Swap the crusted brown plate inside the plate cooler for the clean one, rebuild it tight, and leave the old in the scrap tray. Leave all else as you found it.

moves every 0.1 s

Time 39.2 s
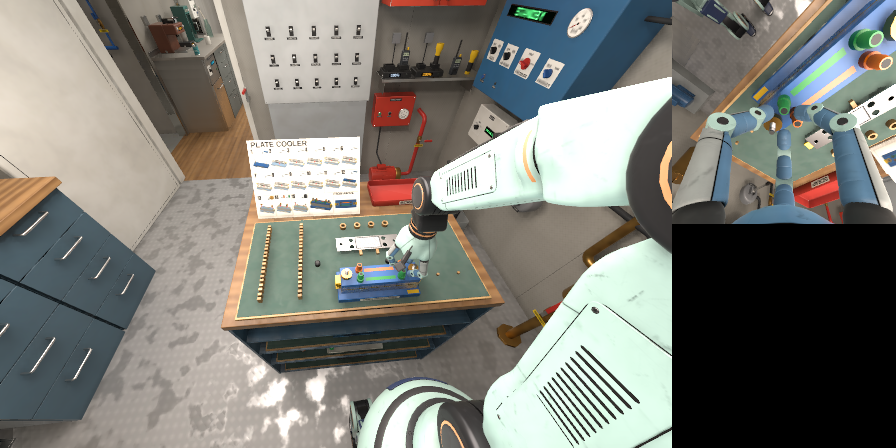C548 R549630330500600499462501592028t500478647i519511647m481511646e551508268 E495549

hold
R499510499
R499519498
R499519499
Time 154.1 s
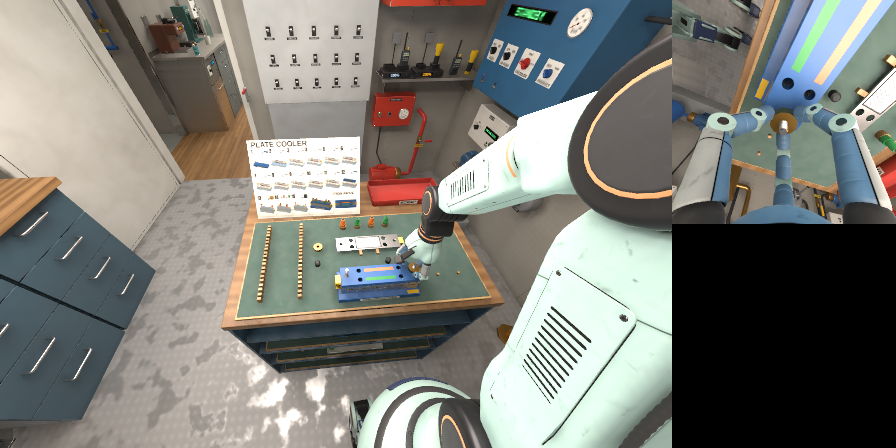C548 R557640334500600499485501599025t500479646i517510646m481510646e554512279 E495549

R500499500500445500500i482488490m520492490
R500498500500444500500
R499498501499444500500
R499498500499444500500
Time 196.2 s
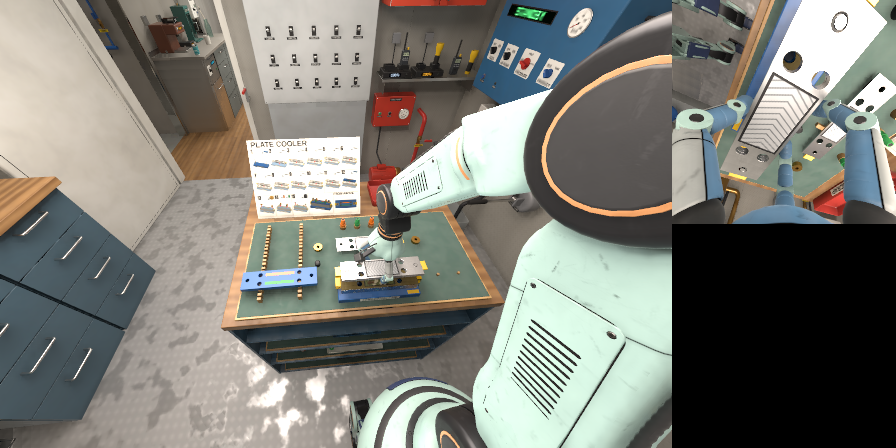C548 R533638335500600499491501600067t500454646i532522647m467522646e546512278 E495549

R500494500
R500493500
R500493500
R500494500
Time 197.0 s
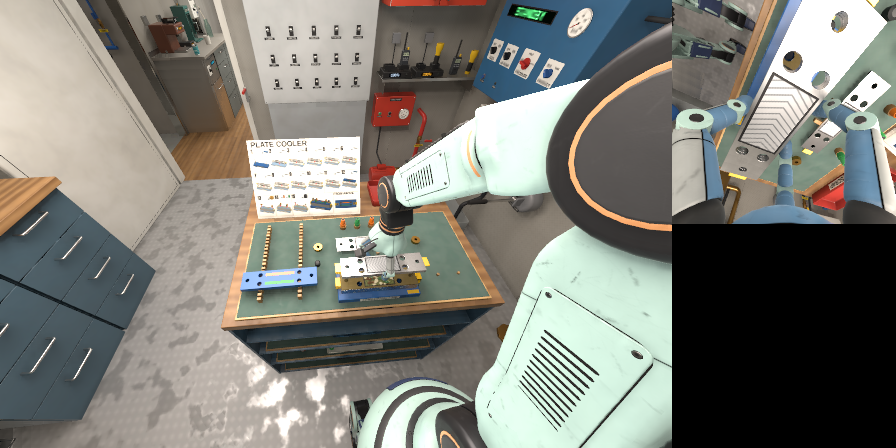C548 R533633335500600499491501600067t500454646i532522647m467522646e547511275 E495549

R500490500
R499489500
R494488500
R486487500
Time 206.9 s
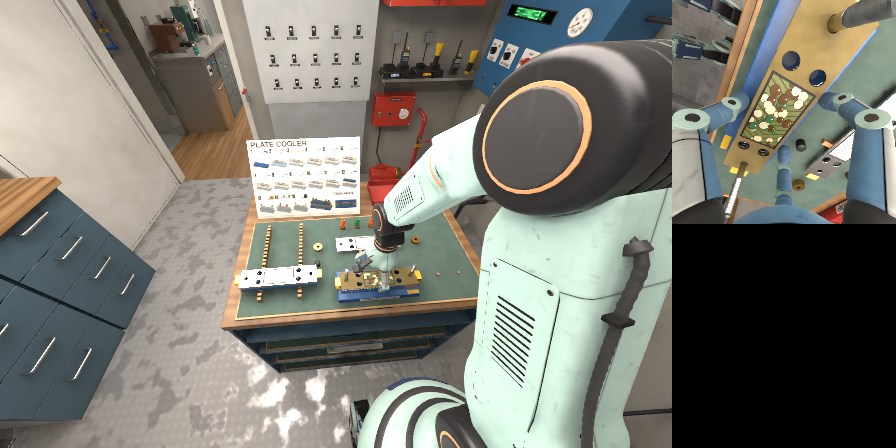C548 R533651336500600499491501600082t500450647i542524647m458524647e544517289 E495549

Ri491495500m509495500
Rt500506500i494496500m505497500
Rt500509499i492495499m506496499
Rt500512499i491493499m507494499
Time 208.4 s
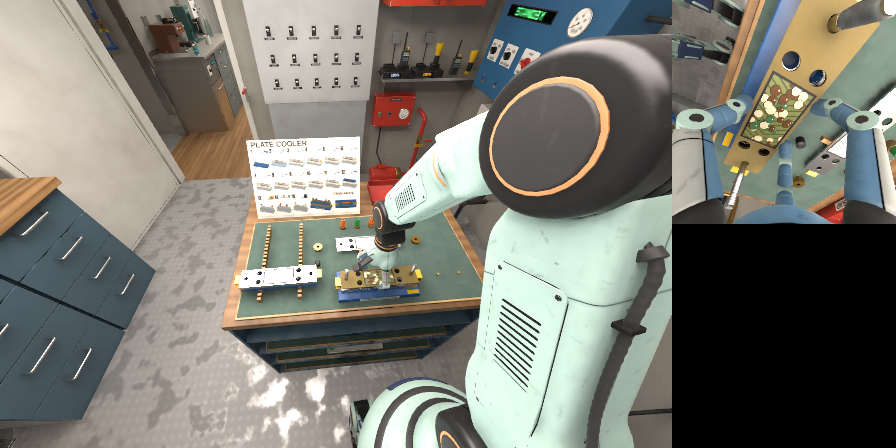C548 R533649335500600499491501600069t500453647i534522646m466522647e544516287 E495549

R500498500
hold
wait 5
R500499500
R500498500
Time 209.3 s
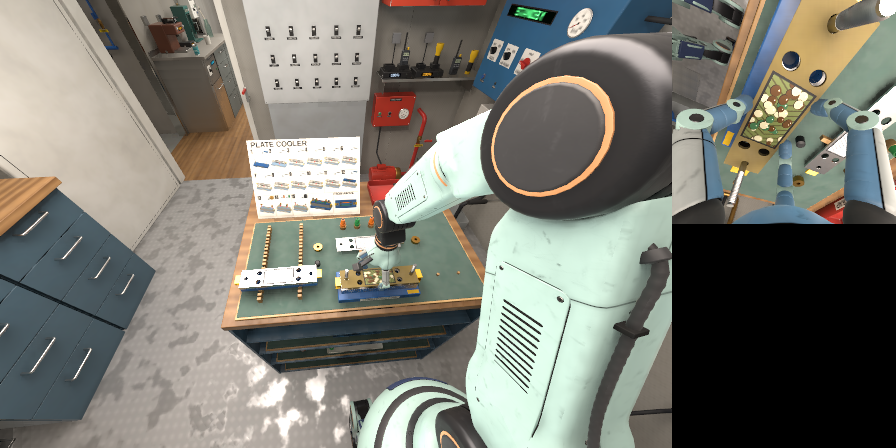C548 R533649335500600499491501600069t500453647i534522646m466522647e544516287 E495549

R500497500
R500496500
R500494500
R500493500
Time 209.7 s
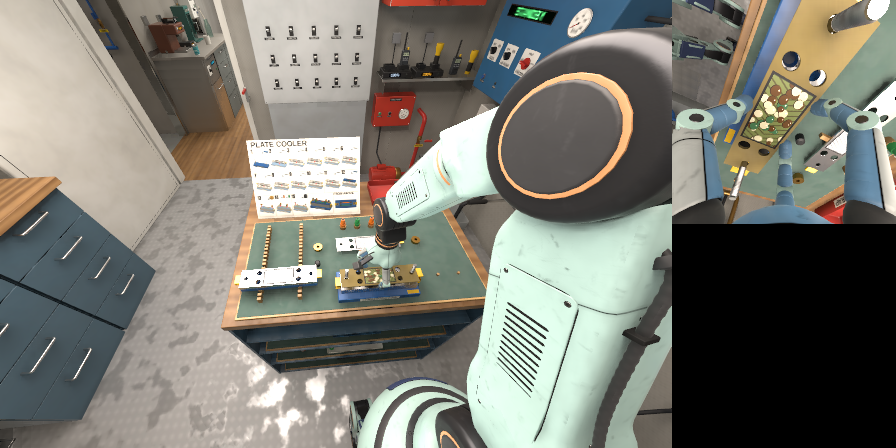C548 R533647335500600499491501600069t500453647i534522646m466522647e544515285 E495549

R500494500
R500494500
R500493500
R500493500
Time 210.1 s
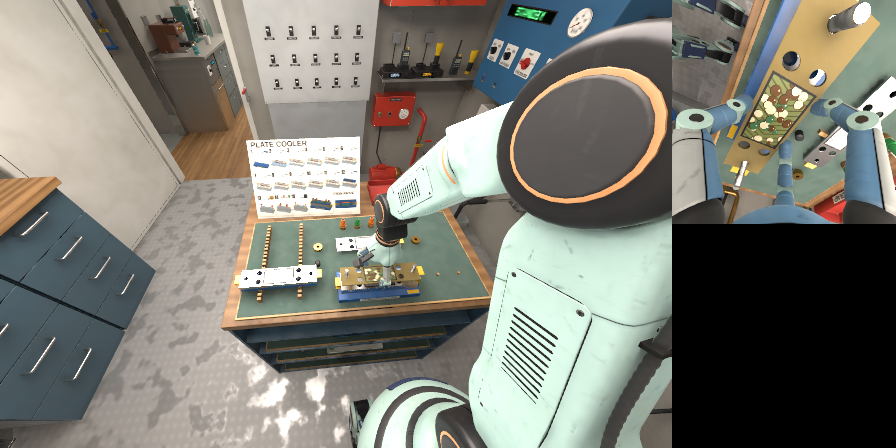C548 R533644335500600499491501600069t500453647i534522646m466522647e545514283 E495549

R500494500
R500494500
R500493500
R500493500
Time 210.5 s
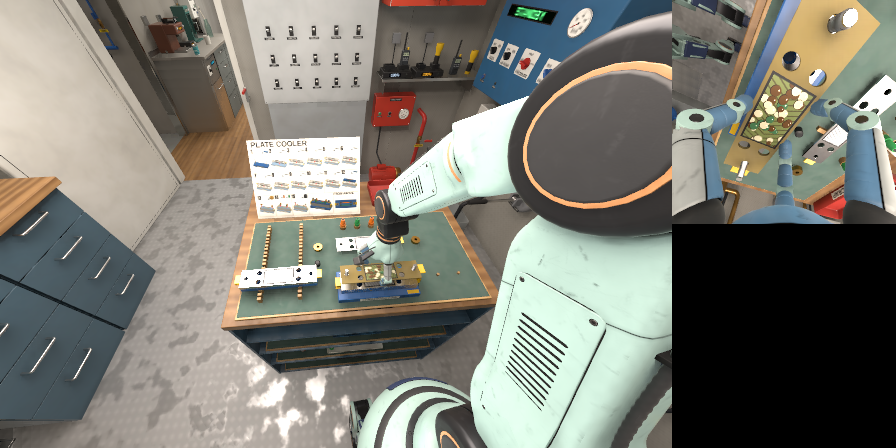C548 R533641335500600499491501600069t500453647i534522646m466522647e545513281 E495549

R500494500
R500494500
R500493500
R500493500
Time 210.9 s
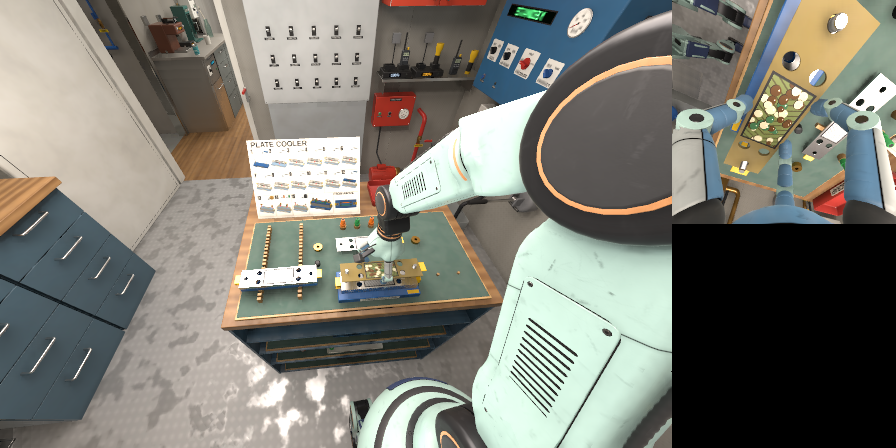C548 R533638335500600499491501600069t500453647i534522646m466522647e546512279 E495549

R500495500
R500497500
R500498500
hold
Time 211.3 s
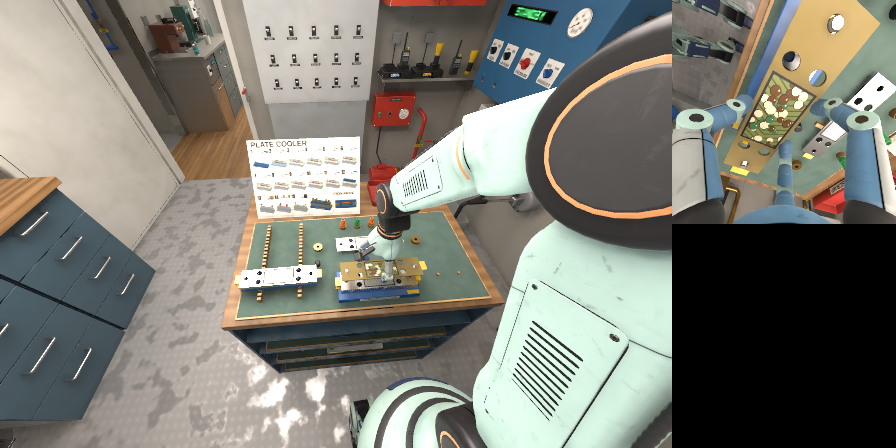C548 R533637335500600499491501600069t500453647i534522646m466522647e546512278 E495549

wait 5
R500499500
hold
R500498499
hold
R500497500
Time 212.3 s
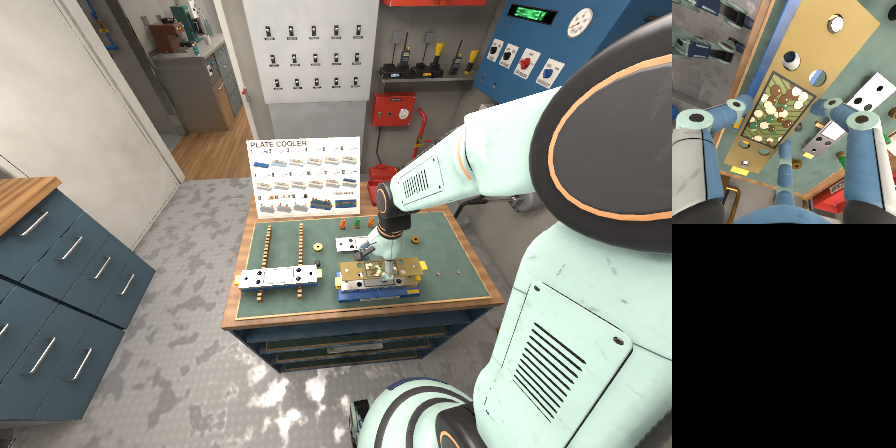C548 R533637335500600499491501600069t500453647i534522646m466522647e546512278 E495549

R500496500
R500495500
R500496500
R500496500
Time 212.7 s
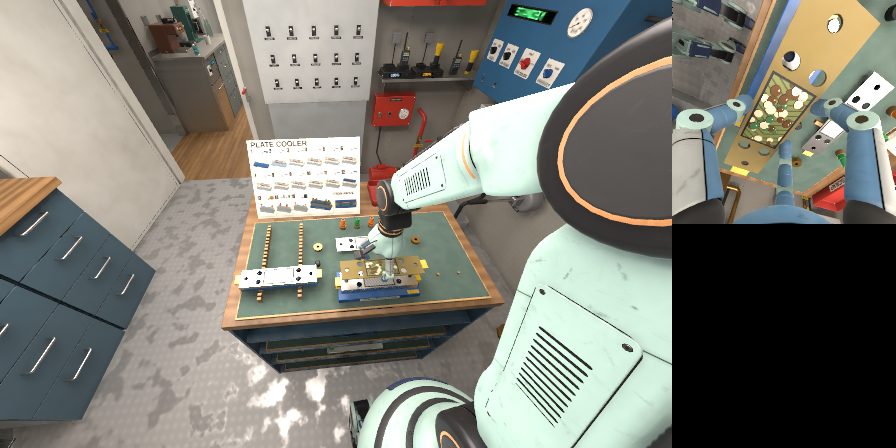C548 R533635335500600499491501600069t500453647i534522646m466522647e546511276 E495549

R500495500
R500493500
R500492500
R500491500
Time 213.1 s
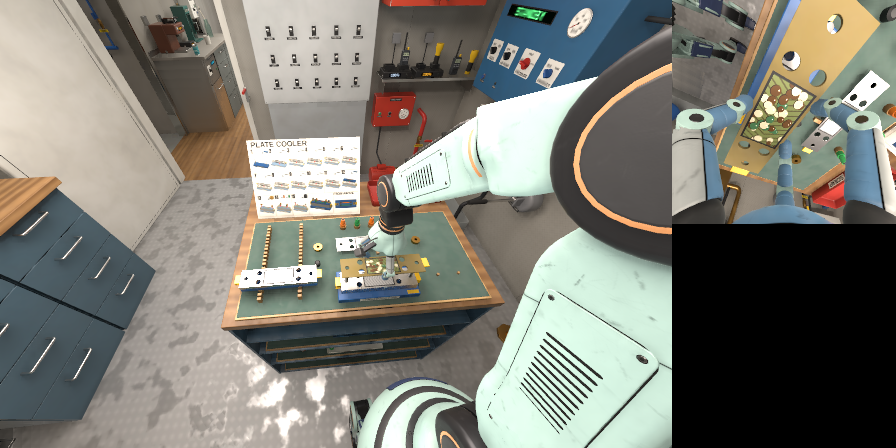C548 R533632335500600499491501600069t500453647i534522646m466522647e547510274 E495549

R501490502
R503488508501500500500
R507489516503500500500
R514494530505500501500
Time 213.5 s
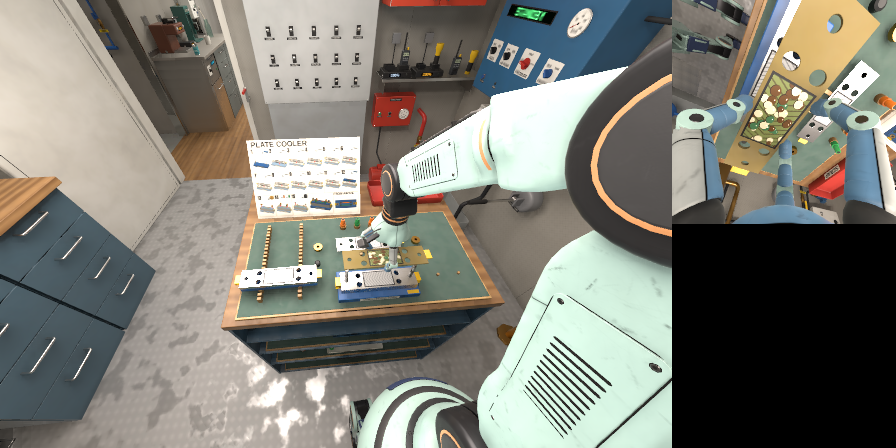C548 R535627341500600502491497600069t500453647i534522646m466522647e548510273 E495549

R519500543506500501500
R522503549507500500500
R522504550508500500500
R522504550508500500500
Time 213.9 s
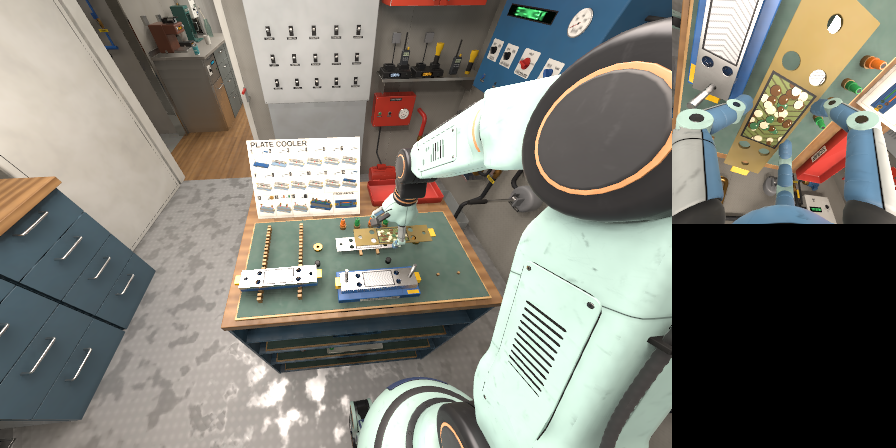C548 R544629362499599512491488599069t500453647i534522646m466522647e549514283 E495549

R523503550509500500500
R523503550509500501500
R522503550509500501500
R522504550508500500500
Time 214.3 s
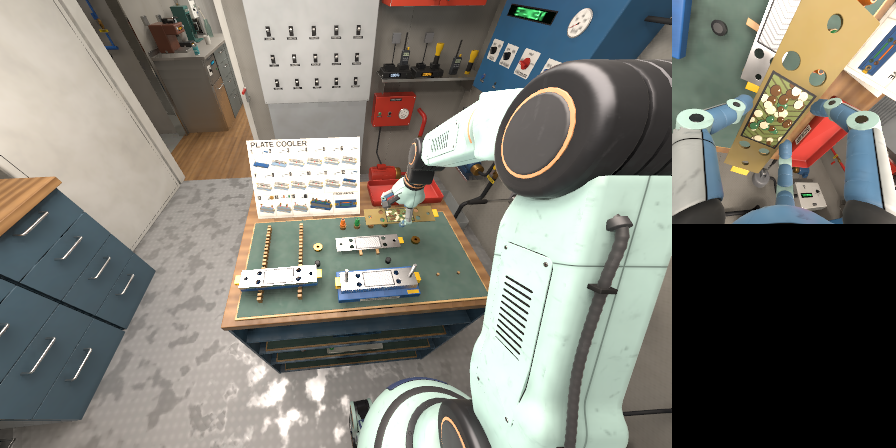C548 R554630384497597524491476597069t500453647i533522646m466522647e553521295 E495549

R522504550508500500500
R522504550509500500500
R522503550509500500500
R522503550509501501500
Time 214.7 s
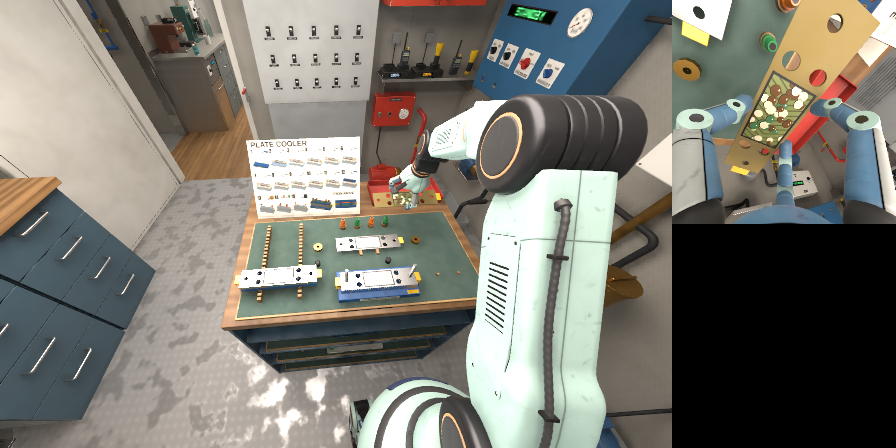C548 R564631406497594535491465593068t500453647i533522646m466522647e558531307 E495549

R522504551509501501500
R523504550509500500500
R521505549508500500500
R517509545507500500500
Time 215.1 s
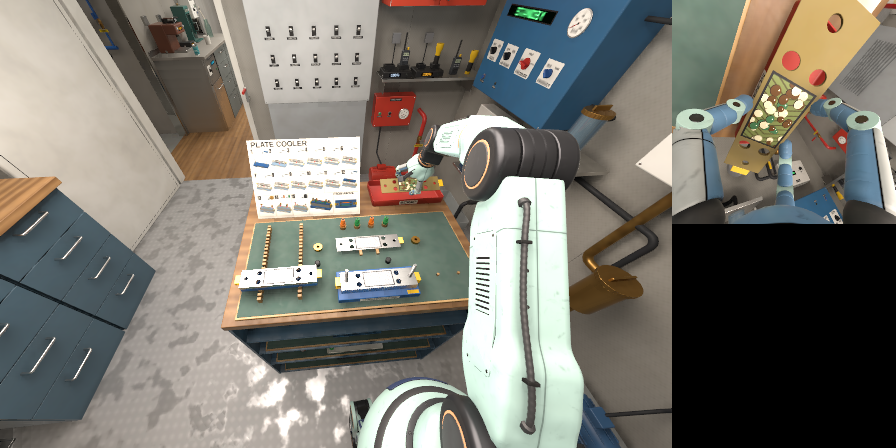C548 R573633428496589545492455589068t500453647i533522646m466522647e563545319 E495549

R511515540506500501500
R504523534
R499529529502500500500
R497530524
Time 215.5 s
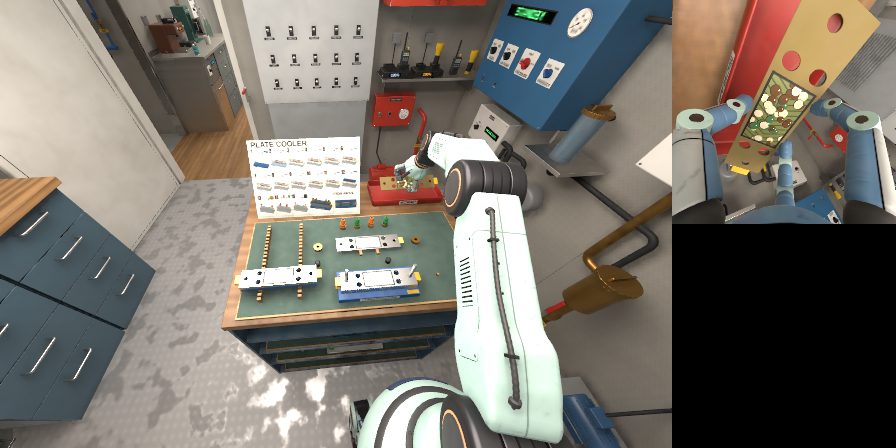C548 R575644442495588548492452587068t500453647i533522646m466522647e565563329 E495549

R497528520
R497525516
R498523513
R499515509
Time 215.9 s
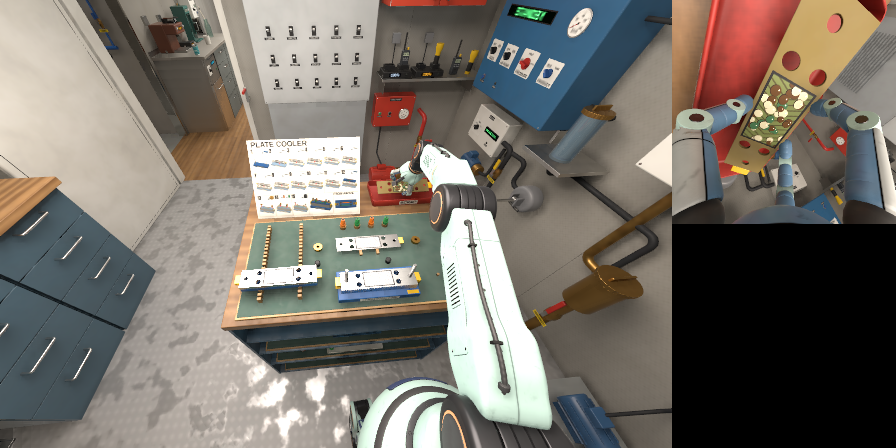C548 R575653448495588548492452587068t500453647i533522646m466522647e565581334 E495549

R499510505
R500505503
R500505502
R500503502501500500500
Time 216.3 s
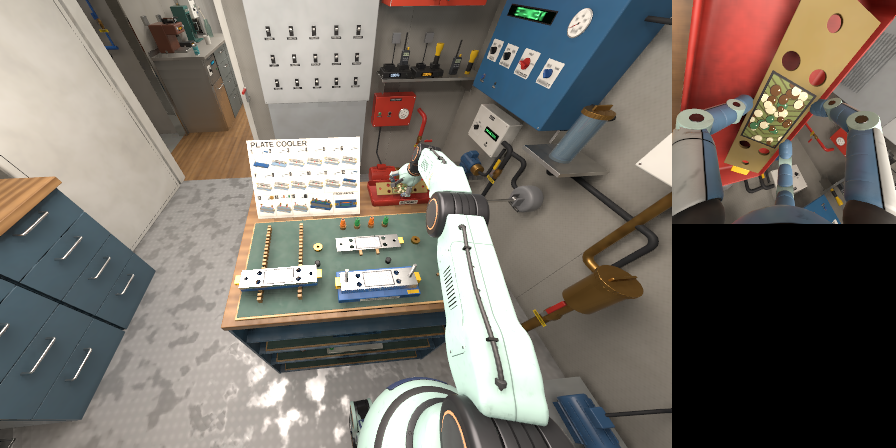C548 R574656450496587548492451587068t500453647i533522646m466522647e565587335 E495549

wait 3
Rt500502500i502499500m498499500
Rt500501500i501500500m499500500
Rt500499500i501500500m499500500
Rt500498500i502501500m498501500
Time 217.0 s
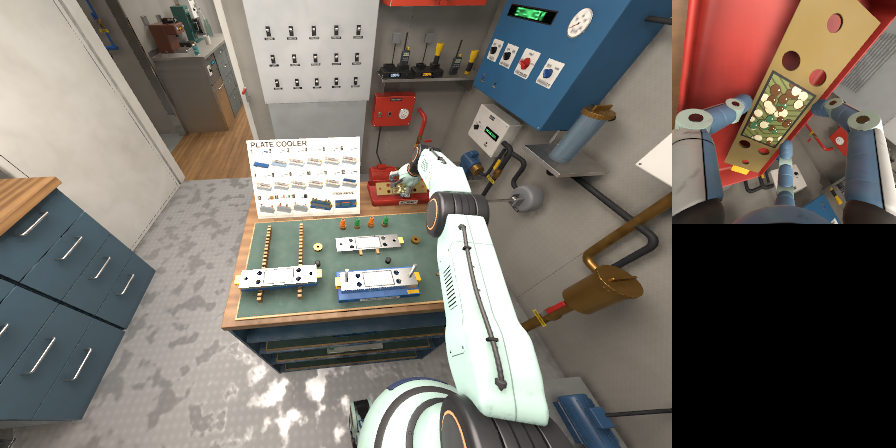C548 R574657450495587549492451587071t500452647i534523646m466523647e565587335 E495549

Rt500495500i504502500m496502500
Rt500493500i511504500m489504500
Rt500492500i509503500m491503500
Rt500492500i506501500m494501500
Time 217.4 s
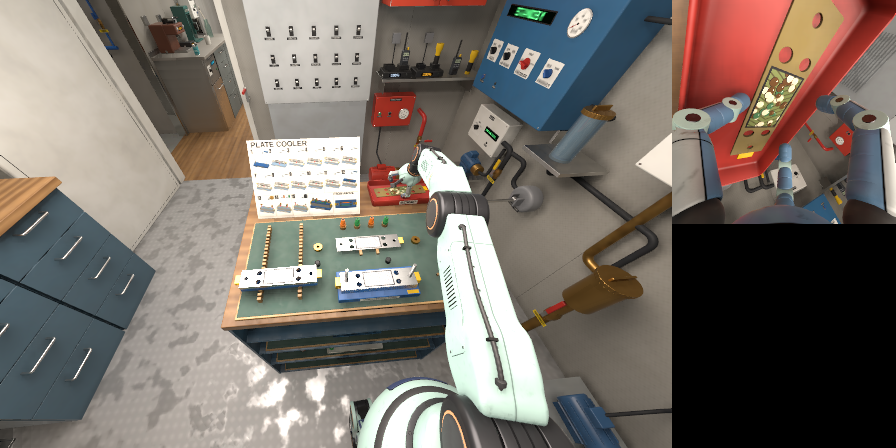C548 R574656450496587549492451587085t500448647i542526646m457526647e565587335 E495549

hold
Rt500493500
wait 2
R501490493t500490499i503501500m498501499
R501477485t500489499m498501500
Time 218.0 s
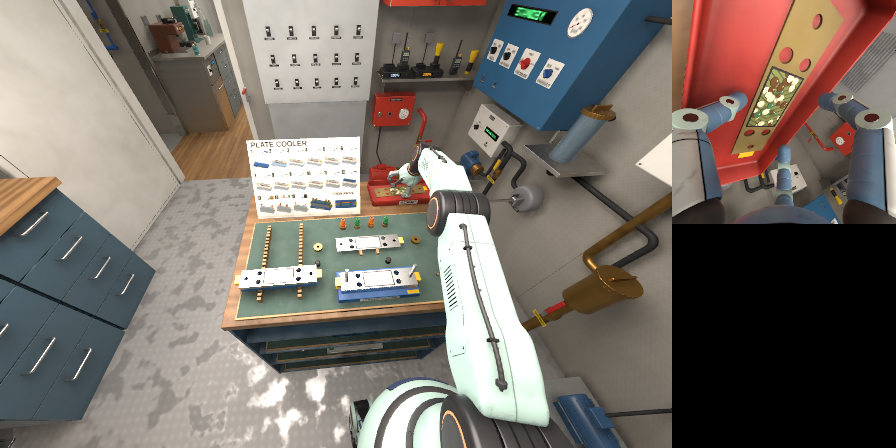C548 R574655449496587549492451587091t500442647i545526646m455526647e565583334 E495549

R497470479499500500500t500498500i502501500
R491475474496500500500t500507500
R481483466493500499500t500509501
R473491458490500499500
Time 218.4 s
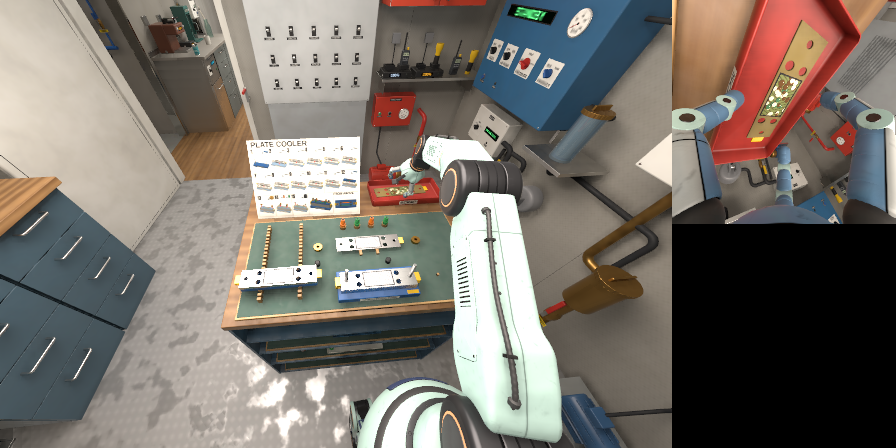C548 R572645440496589546492454588094t500442646i546526646m454527647e562561328 E495549

R468494453489500499500
R467495452488500499500
R466496452488500499500
R467496452488500499500
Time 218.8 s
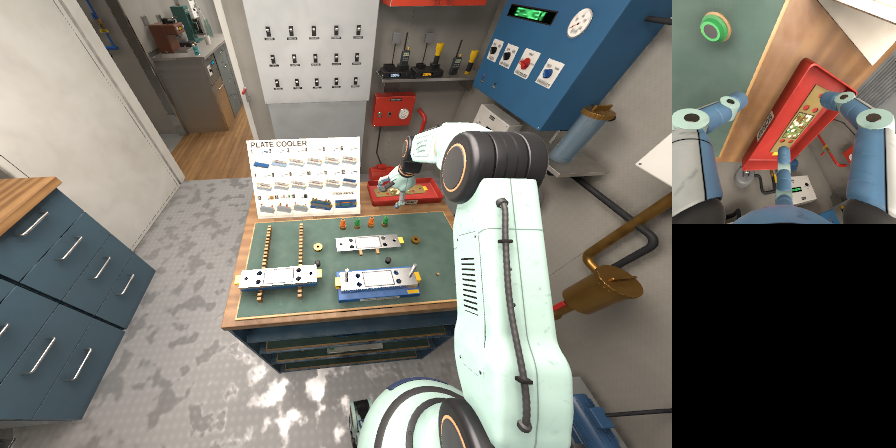C548 R557643416498595531492469595091t500446647i546527646m454527647e555545320 E495549

R467496452488500499500
R466496452488500500500
R466496452488500500500
R467496453488499499500
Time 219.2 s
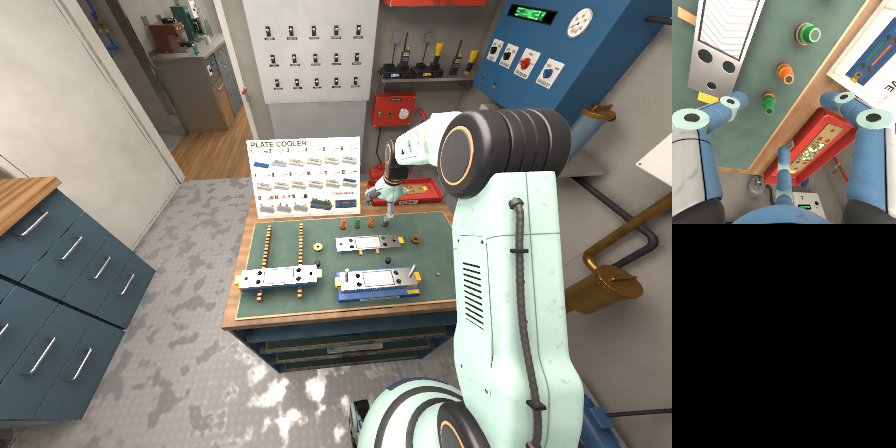C548 R542641395498599515491485598091t500446647i546527646m454527647e548535311 E495549

R468498454488499499500
R471501459489500499500
R480508472492500500500
R489513486495500500500
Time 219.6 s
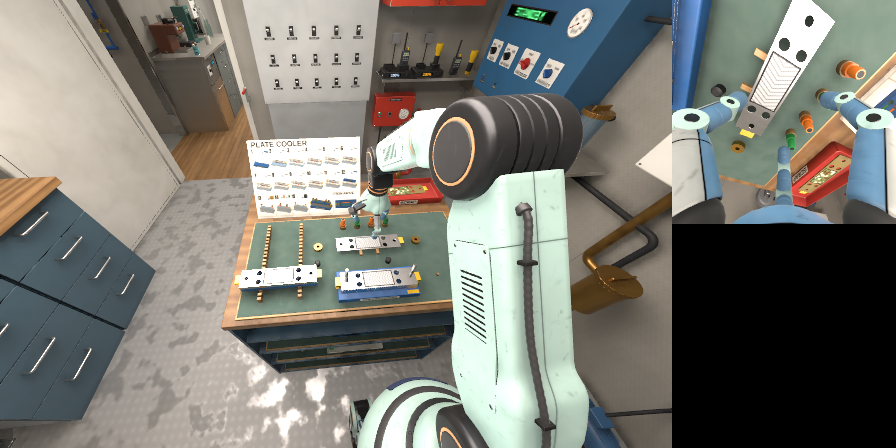C548 R531642378500600502491498600091t500446647i546527646m454527647e543530307 E495549

R496511496
hold
R500500500
hold
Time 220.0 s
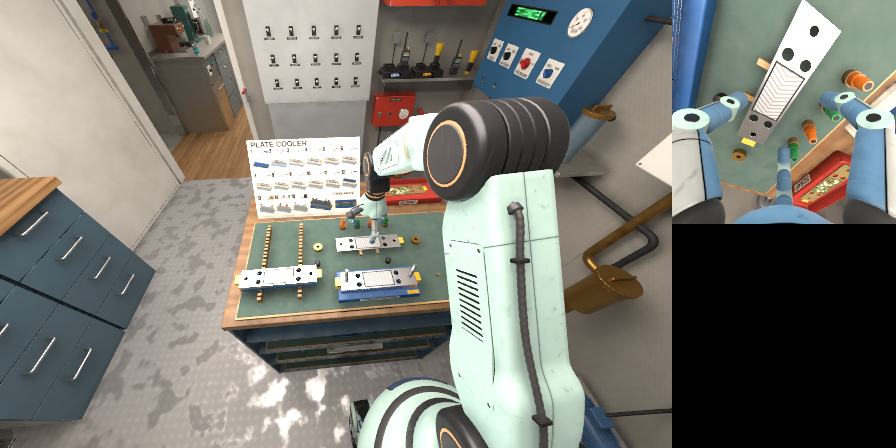C548 R530644376500600499491501600091t500446647i546527646m454527647e542532308 E495549

hold
hold
hold
R500514500
R501528499
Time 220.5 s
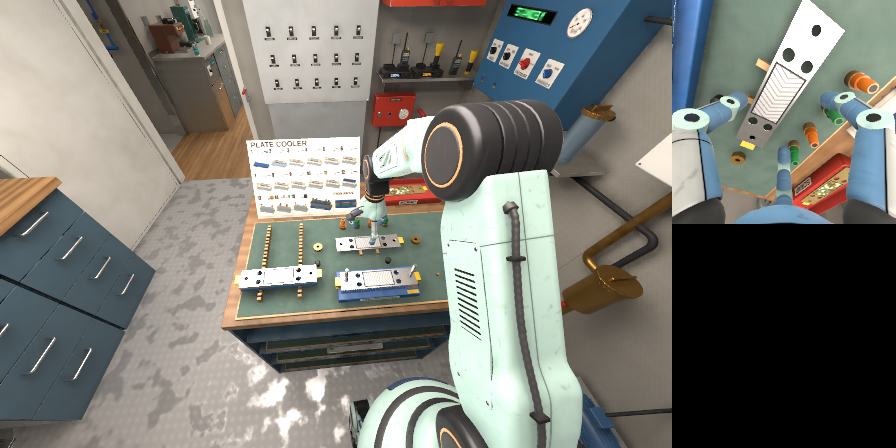C548 R530649376500600499491501600091t500446647i546527646m454527647e542533309 E495549

R501530499
R500524500
R500520500
R500516499
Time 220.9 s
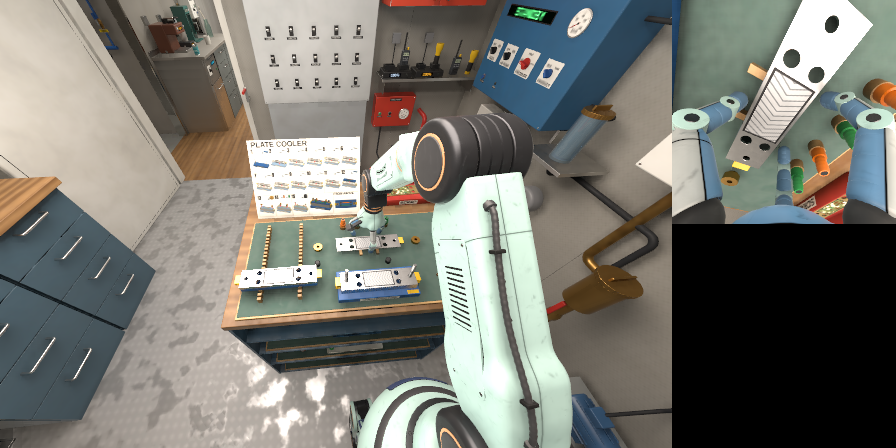C548 R530659376500600499491501600091t500446647i546527646m454527647e541538313 E495549

R500509500
hold
hold
R500500500
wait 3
Rt500509500i490494500m511494500
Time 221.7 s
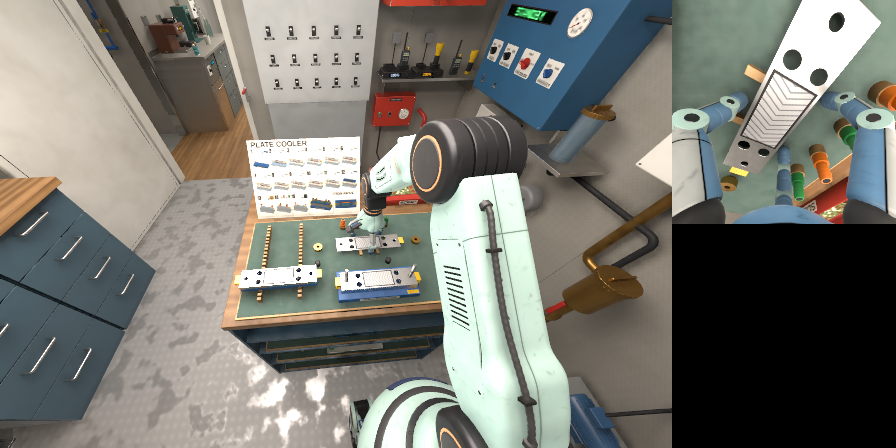C548 R530660376500600499491501600091t500446647i546527646m454527647e541539314 E495549

hold
Ri491495500
Rt500506499i493496500m505496499
Rt500508499i491494500m506495499
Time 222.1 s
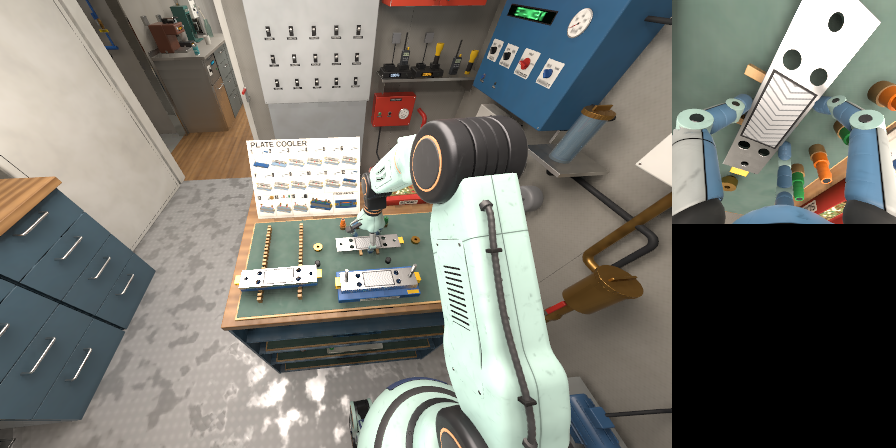C548 R530660376500600499491501600074t500452647i537523647m463523647e541539314 E495549

Rt500511497i491492499m506493498
Rt500513497i492491498m507492498
Rt500515497i495490498m506490498
Rt500517498i497489498m505490499
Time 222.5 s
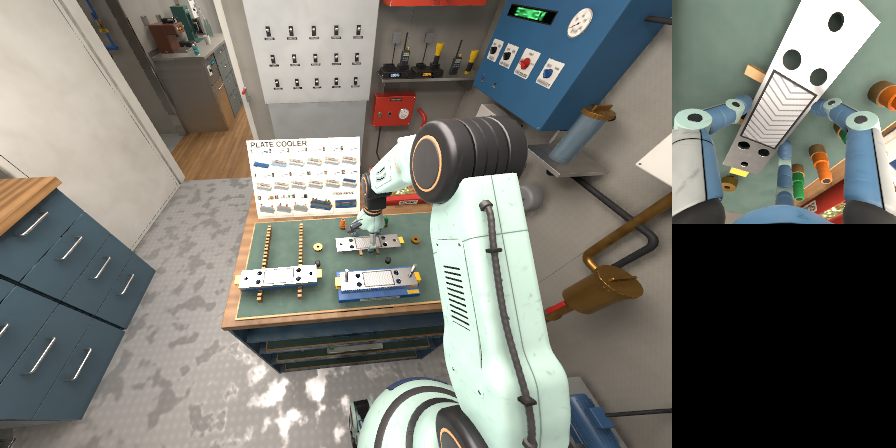C548 R530660376500600499491501600069t500453646i533522647m465522646e541539314 E495549

hold
hold
R500497500
R500493500
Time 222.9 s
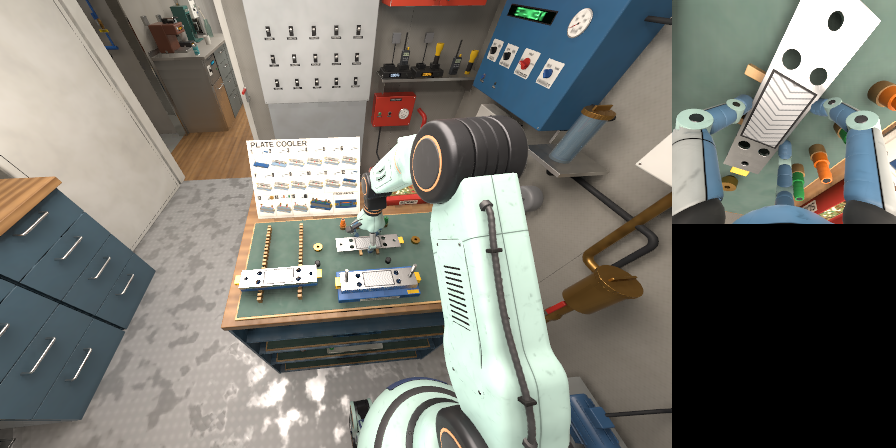C548 R530660376500600499491501600069t500453647i534521647m465522647e541539314 E495549

R500484500
R500476500
R500466500
R500460500
